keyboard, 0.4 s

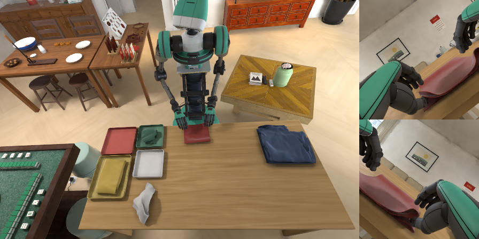R -58 1076 759, 23 69 -69, 22 -72 -66, 24, tips 15 27 124, 21 66 125, 4 67 125, -12 67 122, -27 69 109. L 100 1075 773, -18 69 -70, 17 72 67, 25, tips 15 -27 124, 21 -67 125, 4 -66 125, -12 -67 121, -28 -68 109. Base. Camera 1108, -7 79 61, 100 9 0

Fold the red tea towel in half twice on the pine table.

R> a4 w6 L> d3 w6
